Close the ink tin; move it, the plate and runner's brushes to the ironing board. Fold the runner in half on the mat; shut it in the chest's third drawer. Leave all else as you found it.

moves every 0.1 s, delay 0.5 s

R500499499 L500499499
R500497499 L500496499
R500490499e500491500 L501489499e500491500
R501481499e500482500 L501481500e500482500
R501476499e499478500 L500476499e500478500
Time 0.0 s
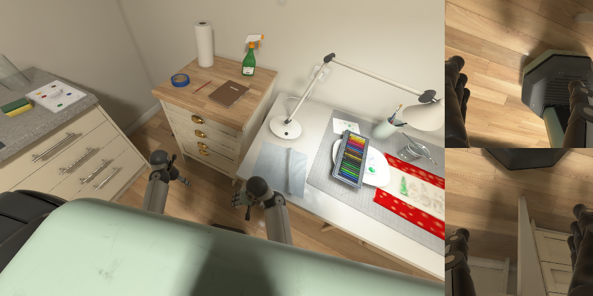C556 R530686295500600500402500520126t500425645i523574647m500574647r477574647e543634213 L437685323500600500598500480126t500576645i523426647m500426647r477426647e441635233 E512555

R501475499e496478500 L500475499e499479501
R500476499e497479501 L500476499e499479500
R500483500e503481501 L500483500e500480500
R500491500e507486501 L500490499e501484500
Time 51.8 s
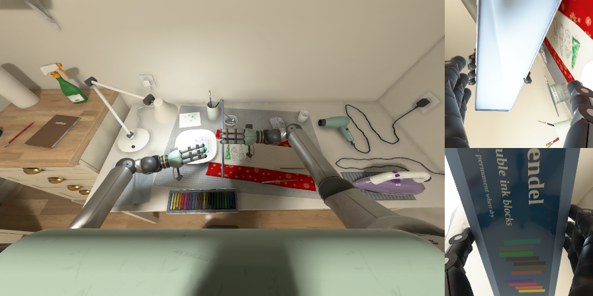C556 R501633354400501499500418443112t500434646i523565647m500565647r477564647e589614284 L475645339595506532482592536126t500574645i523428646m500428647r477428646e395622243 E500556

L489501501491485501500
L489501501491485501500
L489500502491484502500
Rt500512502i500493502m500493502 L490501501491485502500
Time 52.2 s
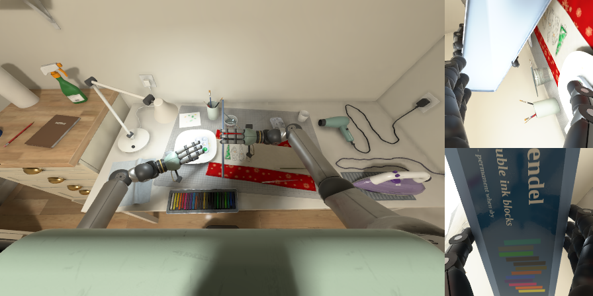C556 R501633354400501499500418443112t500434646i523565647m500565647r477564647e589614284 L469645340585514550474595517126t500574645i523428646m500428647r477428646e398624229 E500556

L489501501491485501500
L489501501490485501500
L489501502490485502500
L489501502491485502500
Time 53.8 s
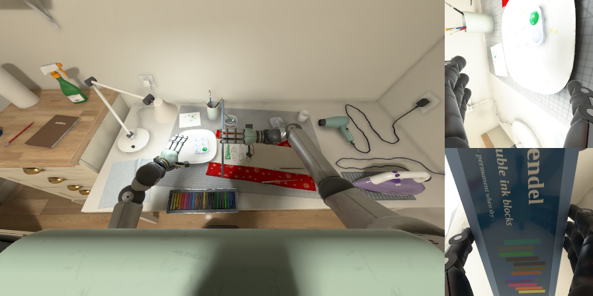C556 R501633354400501499500418443112t500434646i523565647m500564648r477564647e589614285 L448649345517559579488580442126t500574645i523428646m500428647r477428646e423631212 E500556

hold
hold
hold
B497502500
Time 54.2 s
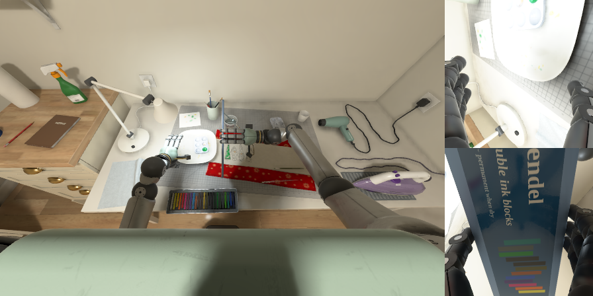C556 R501633354400501499500418443112t500434646i523565647m500564648r477564647e589614285 L444650346502569572500572431126t500574645i523428647m500428647r477428646e426632218 E500556

B490506500
B479511501
B467516502
B458521502
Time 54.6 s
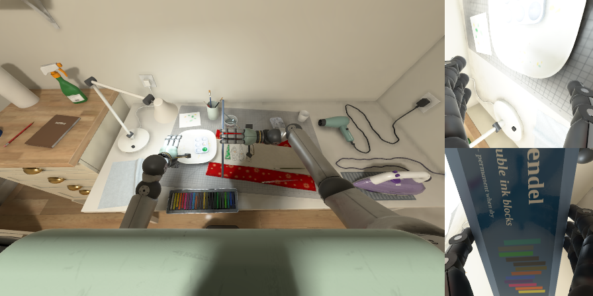C556 R501633354400501499500418443112t500434646i523565647m500564648r477564647e589614285 L443651346499571571501571429126t500574645i523428647m500428647r477428646e424632219 E500556

B451525502
B445528503
B444529503
B445529503
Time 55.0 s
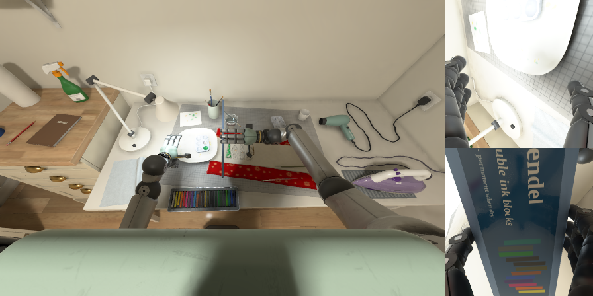C556 R501634353400501499500418443112t500434646i523565647m500564648r477564647e588614282 L443651345499571571501571429126t500574645i523428647m500428647r477428646e423632217 E500556

B447527503
B451524502
B457522502
B465518502
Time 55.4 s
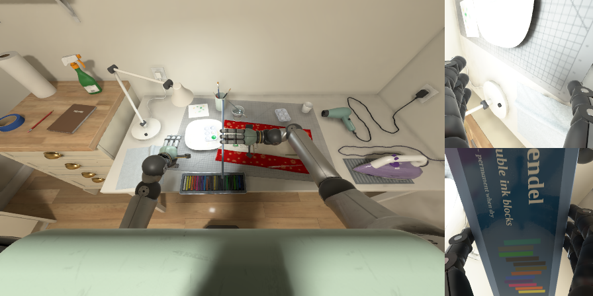C556 R501633354400501499500418443112t500434646i523565647m500564648r477564647e589614284 L443650346499570571501571430126t500574645i523428647m500428647r477428646e423632219 E500556

B476512501
B487507500
hold
hold
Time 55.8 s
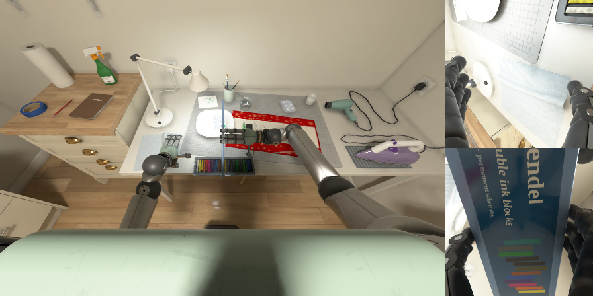C556 R501633354400501499500418443112t500434646i523565647m500564648r477564647e589614285 L443651347499570571501571430126t500574645i523428647m500428647r477428646e424632220 E500556

hold
hold
hold
hold
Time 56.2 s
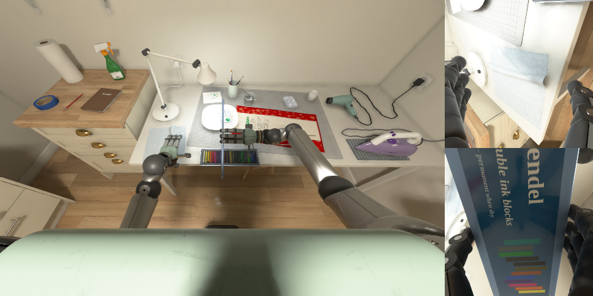C556 R501633355400501499500418443112t500434646i523565647m500564648r477564647e590614286 L443651347499570571501571430126t500574645i523428647m500428647r477428646e425633221 E500556

Rt500511502r500493501
hold
hold
hold
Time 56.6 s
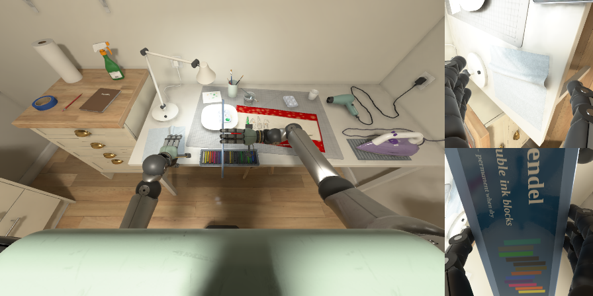C556 R501633354400501499500418443112t500434646i523565647m500564648r477564647e589614284 L443651346499571571501571429126t500574645i523428647m500428647r477428646e423632219 E500556

R500499499502498497500
R501500499504497493500e507489510
R503499500506495489500e513482514
R503500499507493486500e514477518
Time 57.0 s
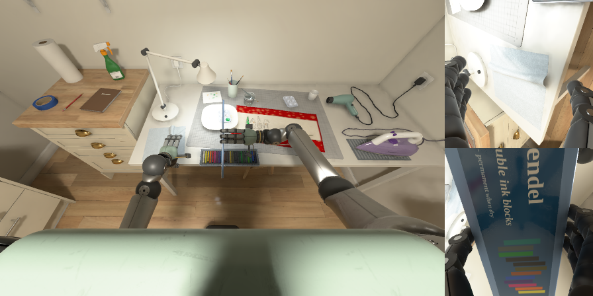C556 R501633354400501499500418443112t500434646i523564647m500564648r477564647e589614285 L443651346499570571501571430126t500574645i523428647m500428647r477428646e424632219 E500556

R503500500508492485500e512473520
R503501500509492485500e511472519
R503500499509493485500e510473519
R502500499508493485500e507473518
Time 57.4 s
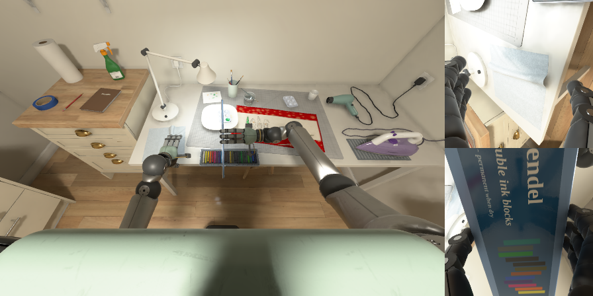C556 R501634354400505497497420440112t500434646i523564648m500564648r477564647e590612286 L443651346499570571501571430126t500574645i523428647m500428647r477428646e424632219 E500556

R503500499508493485500
R503500499508492485500e500474518
R502500499508492485500
R501501500508493485500e498472517
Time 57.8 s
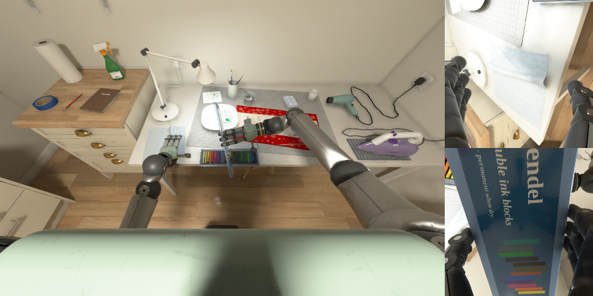C556 R503635354405527488489429430112t500434646i523564648m500564648r477564647e596601294 L443651346499570571501571430126t500574645i523428647m500428647r477428646e424632219 E500556

R501501499508493485500
R502501499508492485500e495472515
R502506498508492485500
R503510499509493484500e490479514
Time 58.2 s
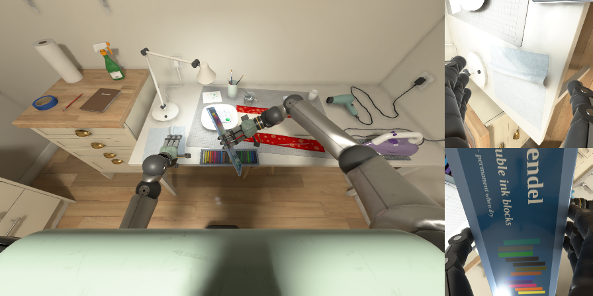C556 R504636354414549483483441421112t500434646i523564648m500564648r477564647e598591301 L443651346499570571501571430126t500574645i523428647m500428647r477428646e423632219 E500556

R503513499509493485500e489480513
R502513499508493485500e486482512
R502514498508492485500e483483513
R501514498508492485500e482483512
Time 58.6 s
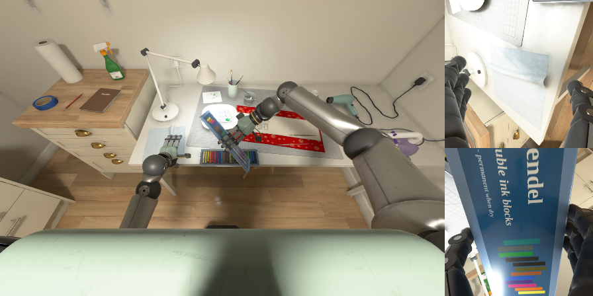C556 R505637354429568481481456413112t500434646i523564648m500564648r477564647e597580308 L443651346499570571501571430126t500574645i523428647m500428647r477428646e424632219 E500556

R502513499508493485500t500512502i500494501m500495501r500493502e481485511
R502513498508493485500e480484510
R502514498509493485500e477484511
R502514498509493485500
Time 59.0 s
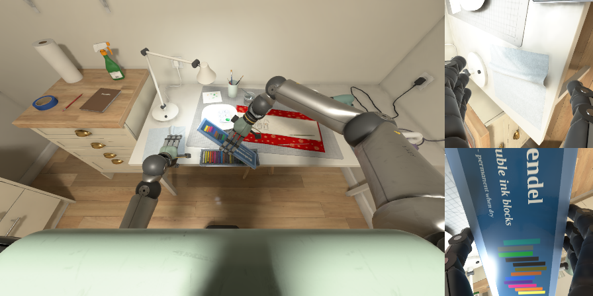C556 R507643354449584484482471406112t500434646i523564648m500564648r477564647e593571313 L443651346499570571501571430126t500574645i523428647m500428647r477428646e424632219 E500556

R501514498508493485500
R501514499508493486500
R501516499507494488500
R501517498505496492500
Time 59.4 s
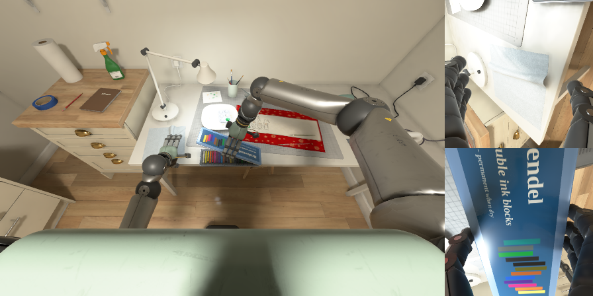C556 R508650354470595490489486402112t500434645i523564647m500564648r477564647e585564317 L443650346499570571501571430126t500574645i523428647m500428647r477428646e424632219 E500556

R502519498502498496500
R501520499
R501517499
R500511499
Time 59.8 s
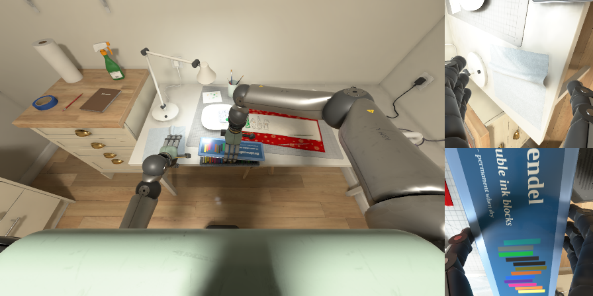C556 R509657354492600500499500400112t500434645i523564647m500564648r477564647e575561320 L443651346499571571501571430126t500574645i523428647m500428647r477428646e424632219 E500556

R500505499
R500501499
hold
hold
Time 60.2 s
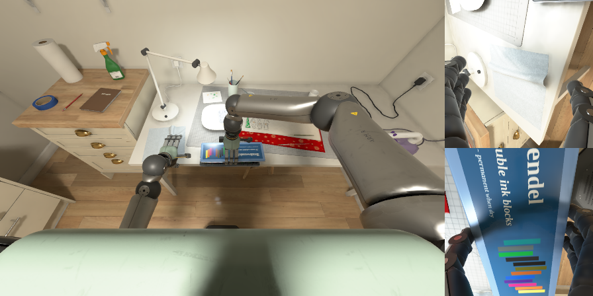C556 R510666354500600504503504400112t500434645i523564647m500564648r477564648e569565321 L443651346499570571501571430126t500574645i523428647m500428647r477428646e424632219 E500556

hold
hold
R501499499
hold
R501499500
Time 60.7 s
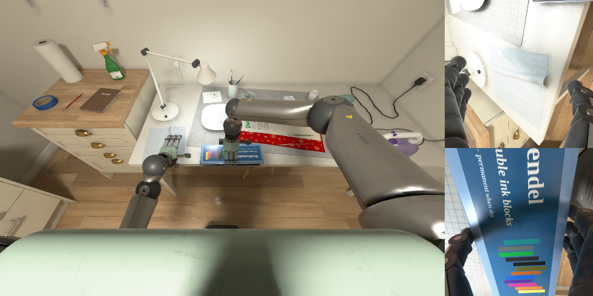C556 R510669354500600504503504400112t500434645i523564647m500564648r477564648e569567320 L443651346499570571501571430126t500574645i523428647m500428647r477428646e424632219 E500556

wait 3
R499501499
R497504499499500500500
R496507500497501499500
R495509501496501499500
R494510500497501500500
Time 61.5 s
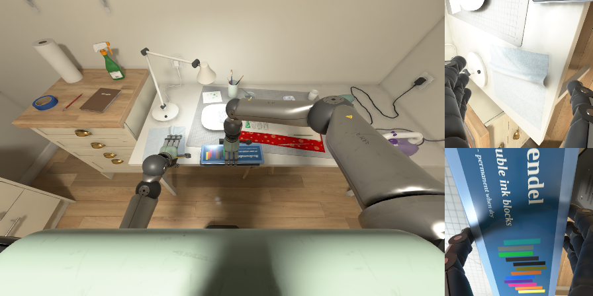C556 R510669354500600504503504400112t500434645i523564647m500564648r477564648e569567320 L443651346499570571501571430126t500574645i523428647m500428647r477428646e424632219 E500556

R495509500498500500500
R498507500499500500500
R500505499
R501503497
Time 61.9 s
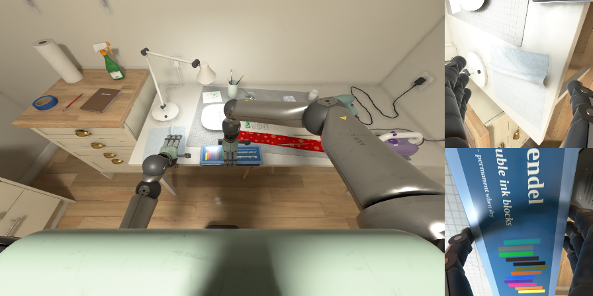C556 R508672355500600501502501400112t500434645i523564647m500564648r477564648e566568320 L443651346499570571501571430126t500574645i523428647m500428647r477428646e424632219 E500556

R501501495
R501500493
R500500492
R500500494501500500500
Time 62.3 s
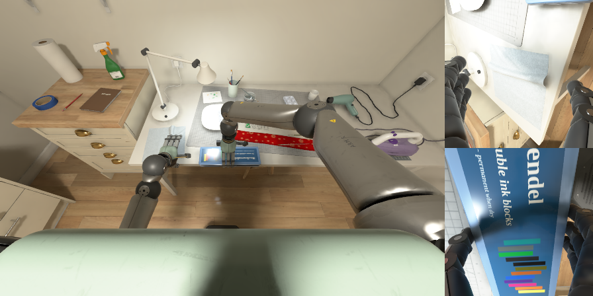C556 R507676355500600498502498400112t500434645i523564647m500564648r477564648e561571320 L443651346499570571501571430126t500574645i523428647m500428647r477428646e424632219 E500556

R501501496502500500500
R501502497503500500500
R501503499504500500500
R500502499503500500500
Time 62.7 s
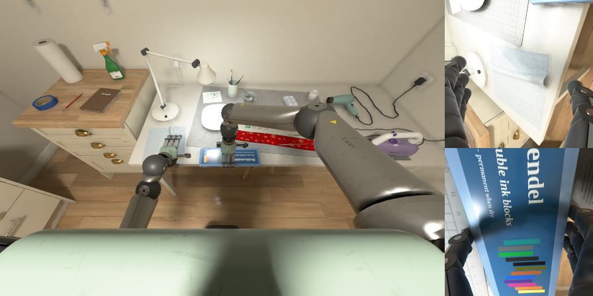C556 R507677353500600498502498400113t500434645i523564647m500564648r477564648e562571320 L443651346499570571501571430126t500574645i523428647m500428647r477428646e424632219 E500556

R500501499502500500500
hold
hold
R501499497
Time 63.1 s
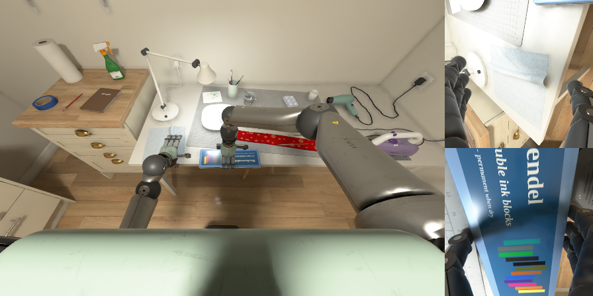C556 R507678352501600502502502400113t500434645i523564647m500564648r477564648e563572319 L443651346499570571501571430126t500574645i523428647m500428647r477428646e424632219 E500556

R501499494
R501500493
R501499493
hold
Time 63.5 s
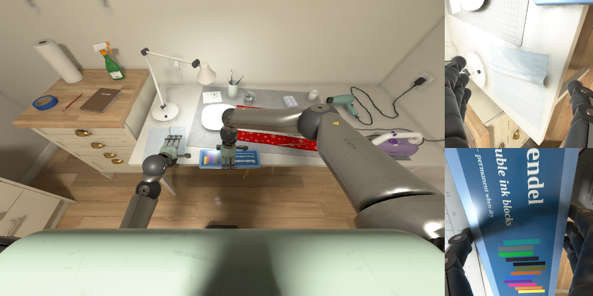C556 R507678352501600504502504400113t500434645i523564647m500564648r477564648e564573319 L443651346499570571501571430126t500574645i523428647m500428647r477428646e424632219 E500556

hold
hold
R500500499t500506502i500497501m500497501r500496501 Lt500496500i500504500m500503500r500504500
Rt500499500i500499500m500499500r500499500 Lt500493500i500507500m500507500r500508500
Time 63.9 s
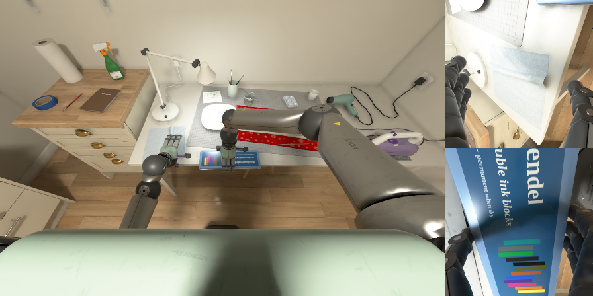C556 R507678350500600504502504400113t500434645i523564647m500564648r477564648e565573319 L443651346499570571501571430126t500574645i523428647m500428647r477428646e424632219 E500556

Ri500501500m500501500r500501500 Lt500490500i500510500m500509500r500510500
Lt500490500i500510500m500510500r500510500
Rt500500501i500502500m500502500r500502500 Lt500491500i500510500m500510500r500510500
Rt500499500 Lt500493500i500510500m500511500r500511500
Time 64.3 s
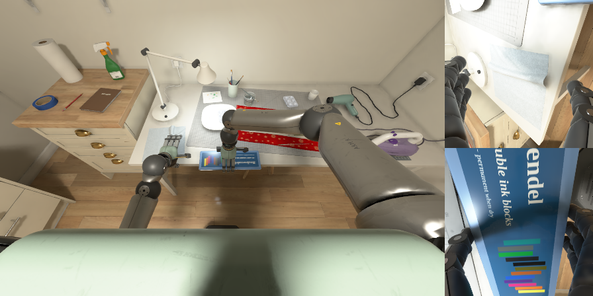C556 R507678349500600504502504400113t500434645i523564647m500564648r477564648e566573319 L443651346499570571501571430126t500573645i523428647m500428647r477428646e424632219 E500556

Rt500495500i500505500m500505500r500505500 Lt500494500i500511500m500511500r500511500
Rt500495500 Lt500494500i500511500m500511500r500511500
Rr500504500 Lt500493500i500512500m500511500r500511500
Ri500501500m500501500 Lt500492500i500512500m500511500r500512500
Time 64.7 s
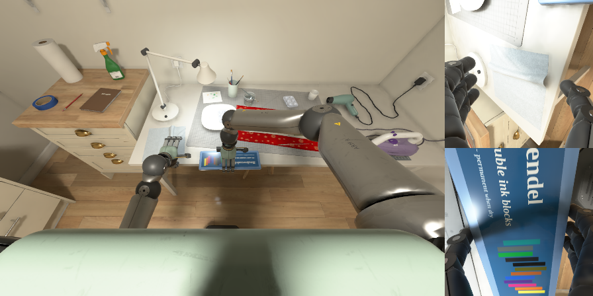C556 R507678349501600504502504400116t500432645i523566647m500566647r477565647e566573319 L443651346499571571501571430105t500562645i523440647m500440647r477440647e424632219 E500556

Ri500501500 Lt500491500i500512500m500512500r500512500
Lt500490500i500505500m500505500r500505500
Lt500490500i500504500m500505500r500504500
Rm500501500 Lt500490500m500503500
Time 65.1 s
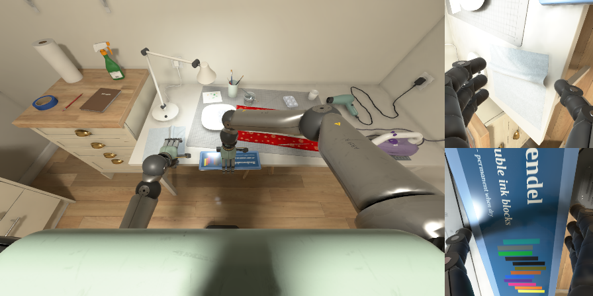C556 R507678349501600504502504400126t500427645i523571647m500571647r477570647e566573319 L443651346499570571501571430084t500555645i523453647m500453647r477454646e424632219 E500556

Rm500501499r500500499 Lt500490500i500502500
Lt500498500i500503500m500503500r500503500
Lt500500499i500501500m500501500r500501500
Lt500497500
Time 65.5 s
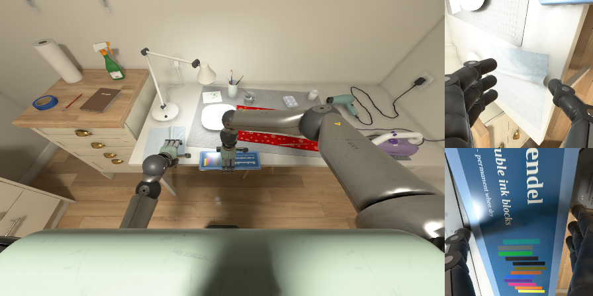C556 R507678349501600504502504400126t500426645i523572647m500571647r477572647e566573319 L443651346499570571501571430064t500546645i523465647m500464647r477465647e424632219 E500556

Lt500495499i500502499m500502499r500502499
Lt500491498i500504499m500504499r500504499
R501496499 Lt500499500i500499500m500499500r500499500
R501489499
R502481499
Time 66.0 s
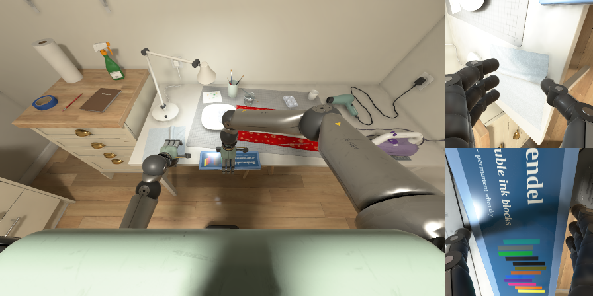C556 R507678349501600504502504400126t500426645i523572647m500572646r477572646e566573319 L443651346499570571501571430053t500538645i523467647m500467647r477467647e424632219 E500556

R504475499501501500500 L502500498t500501500m500499500
R511474500500505501500 L507503495503502500500
R520477501500512501500 L516507491506504499500
R527481501499516500500e523489498 L523510487508505499500
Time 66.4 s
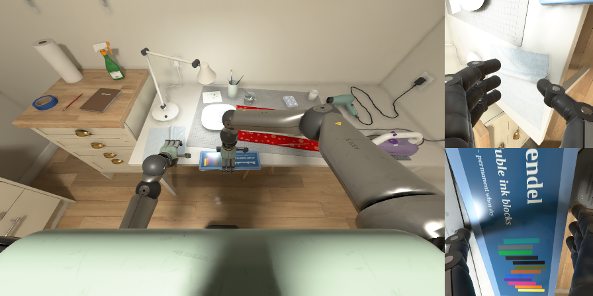C556 R507677349501600504502504400126t500426645i523572647m500572646r477572646e566573319 L443651346499570571501571430047t500533644i523469646m500468646r477469646e424632219 E500556

R531482502499518500500e524483498 L526512486510506499500
R532483502500518501500e525482497 L525512487510506499500
R533483502500518501500e527482495 L525512487509506499500
R533483501499518500500e523481495 L525512487509506499500
